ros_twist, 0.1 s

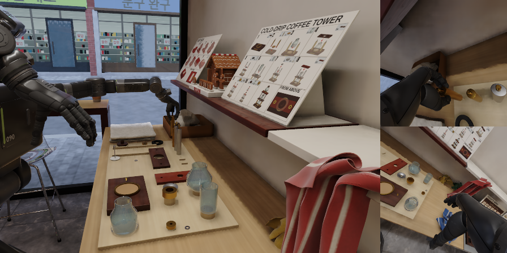R 360 -240 1096, 0 0 -100, 99 17 0, 96, tips 15 -12 123, 21 106 124, 4 106 125, -13 107 122, -28 104 102. L 534 659 927, 0 0 -100, -77 -64 0, 18, tips 15 -28 125, 24 -60 125, 6 -61 125, -10 -40 61, -21 -39 55. Base. Camera 642 -770 1281, 0 96 -27, 100 1 2

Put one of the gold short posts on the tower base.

right_twist: {linear: {x: 0.000, y: 0.000, z: 0.000}, angular: {x: 0.00, y: 0.00, z: 0.00}}
right_gripper: {position: 0.096}
right_thumb: {thumb_x: 0.000, thumb_y: 0.000, thumb_z: 0.000}
right_index: {index_x: 0.000, index_y: 0.000, index_z: 0.000}
right_middle: {middle_x: 0.000, middle_y: 0.000, middle_z: 0.000}
right_ring: {ring_x: 0.000, ring_y: 0.000, ring_z: 0.000}
right_little: {little_x: 0.000, little_y: 0.000, little_z: 0.000}
left_twist: {linear: {x: -0.056, y: -0.087, z: 0.168}, angular: {x: 0.00, y: 0.00, z: 0.00}}
left_gripper: {position: 0.003}
left_thumb: {thumb_x: 0.000, thumb_y: -0.019, thumb_z: -0.009}
left_index: {index_x: 0.000, index_y: 0.010, index_z: -0.006}
left_middle: {middle_x: 0.003, middle_y: 0.012, middle_z: -0.004}
left_ring: {ring_x: 0.000, ring_y: 0.000, ring_z: 0.000}
left_little: {little_x: -0.004, little_y: 0.000, little_z: -0.013}
cmd_vel: {linear: {x: 0.000, y: 0.000}, angular: {z: 0.00}}
